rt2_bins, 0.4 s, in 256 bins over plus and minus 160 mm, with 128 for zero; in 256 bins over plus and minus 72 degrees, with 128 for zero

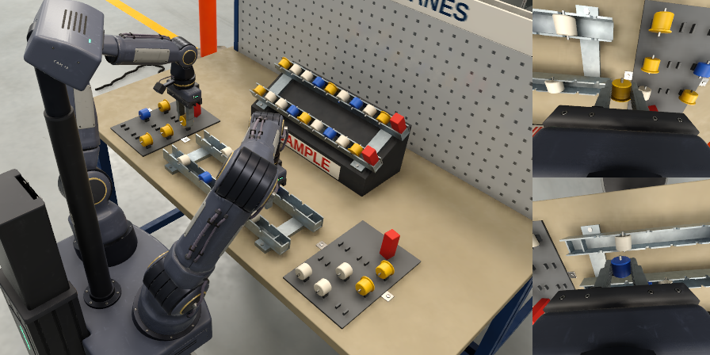R 386 -115 90, 0 -1 -100, 0 100 -1, 31. L 439 296 94, -1 0 -100, -1 100 0, 31. Base. Camera -319 -851 1025, 53 55 -65, 74 -67 4

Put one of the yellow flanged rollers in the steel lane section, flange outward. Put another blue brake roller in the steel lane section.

0 108 166 115 128 128 129 255 149 92 115 128 128 128 255 128 128 128
